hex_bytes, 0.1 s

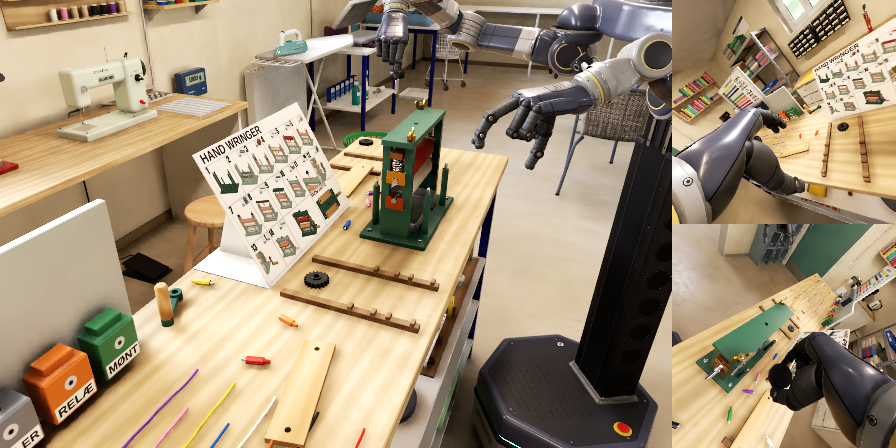R 154 265 1324, 1 100 1, -18 1 -98, 22, tips 14 20 124, 14 71 126, 6 45 63, -10 43 56, -22 42 50. L 274 284 792, -41 91 -4, 90 42 10, 86, tips 15 4 124, 24 -97 125, 6 -98 126, -10 -40 66, -21 -39 59. Base. Camera 600, 0 47 88, 100 0 0

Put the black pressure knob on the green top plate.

86491F80080780074DEC68008008008008008008008008008008008008008008008008008008008008001A6800800800800800800800800800800800800800800800800800800
